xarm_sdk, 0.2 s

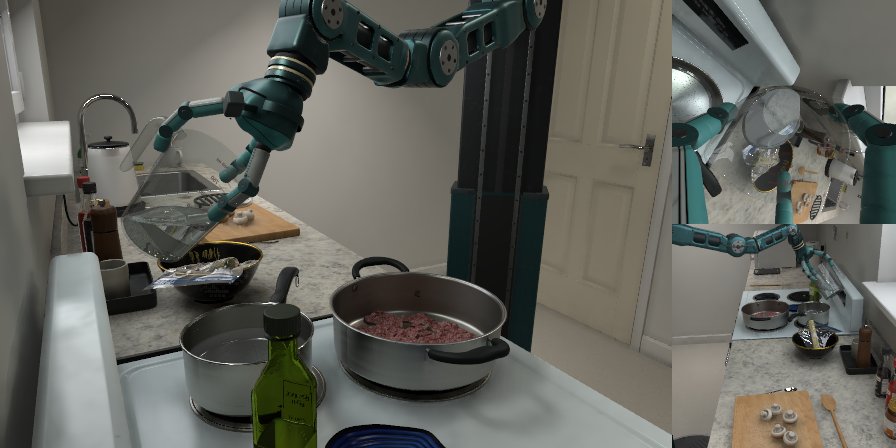R 682 -360 1198, 11 -73 -67, -57 -60 56, 110, tips 0 -65 153, 54 31 153, -54 31 153. Camera 1253 7 1312, -92 -30 -26, -31 95 0
arm.set_servo_cartesian([682.2, -359.5, 1198.1, 140.2, -28.8, -21.3])
arm.set_gripper_position(633)
arm.move_thumb(0.0, -64.6, 153.0)
arm.move_index(54.2, 31.3, 153.1)
arm.move_middle(-54.4, 31.4, 153.1)

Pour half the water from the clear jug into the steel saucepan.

arm.set_servo_cartesian([682.8, -359.5, 1199.9, 139.6, -29.0, -21.0])
arm.set_gripper_position(549)
arm.move_thumb(0.0, -35.9, 152.1)
arm.move_index(14.2, 2.3, 144.1)
arm.move_middle(-14.4, 3.4, 145.0)
